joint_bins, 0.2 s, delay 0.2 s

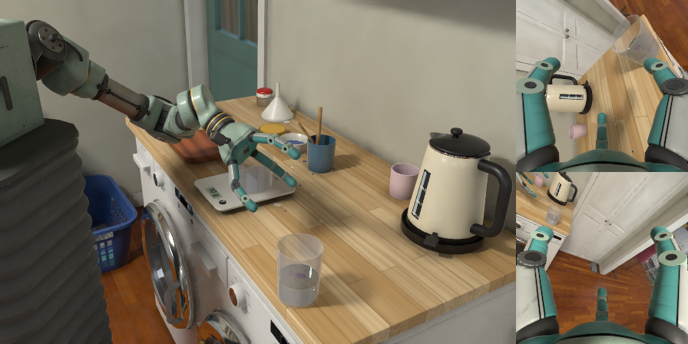R joints -49 52 91 137 -78 62 -131, 303 -400 392, 87 46 -17, 49 -86 16, 142, tips 0 -82 147, 71 41 147, -71 41 147. L joints 32 42 -31 125 49 -74 112, 579 184 174, 84 -34 -43, -52 -73 -45, 130, tips 0 73 147, 63 -36 148, -63 -37 147. Torso joints 443. Camera 784 -641 624, -26 85 -45, 96 29 0

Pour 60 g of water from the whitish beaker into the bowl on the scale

128 128 128 128 128 128 128 255 128 128 128 128 128 128 128 128 128 152 107 117 101 158 91 143 216 128 129 128 130 127 127 126 128 127 128
